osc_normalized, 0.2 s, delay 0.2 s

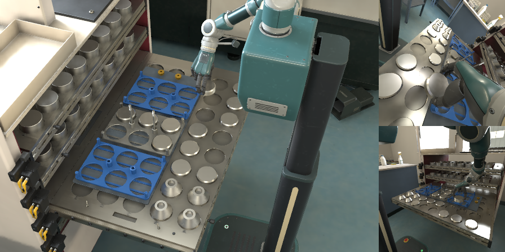R 317 -385 114, 0 0 -100, 10 99 0, 68, tips 15 6 125, 24 90 126, 6 88 125, -10 41 57, -22 42 51. Base. Camera -23 999 1394, 19 -66 -73, -96 -29 1

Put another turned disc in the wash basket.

[0.144, 0.219, 0.151, 0.007, 0.007, -0.090, -0.10, 0.000, 0.000, 0.000, 0.000, 0.000, 0.000, 0.000, 0.000, 0.000, 0.000, 0.000, 0.000, 0.000, 0.000, 0.000, 0.000, 0.000, 0.000]
